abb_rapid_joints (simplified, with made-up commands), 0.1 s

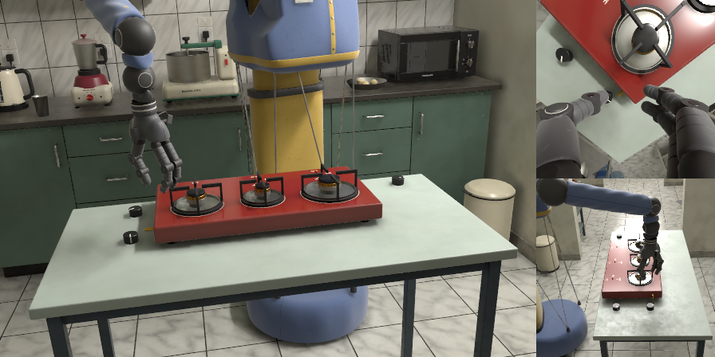R joints 100 76 -118 90 -72 5 71, 635 -724 161, -2 4 -100, 85 52 0, 56, tips 0 -40 176, 15 38 178, -15 38 178. Torso joints 860. Base. Camera 1953 -950 632, -87 35 -34, 39 92 -5
MoveAbsJ [100.5,76.4,-118.5,89.5,-72.3,5.0,71.4], v10, fine, tool0;
g_MoveTo 56.1;
Set_thumb [0.0,-40.1,176.3];
Set_index [15.2,38.5,178.0];
Set_middle [-15.2,38.4,177.5];
Set_torso [859.6];
Set_base [0.0,0.0,0.0];

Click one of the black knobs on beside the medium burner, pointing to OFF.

MoveAbsJ [99.9,77.4,-117.4,88.4,-72.7,4.2,78.9], v150, fine, tool0;
g_MoveTo 56.4;
Set_thumb [0.0,-40.2,176.2];
Set_index [15.2,38.2,177.9];
Set_middle [-15.2,38.6,177.5];
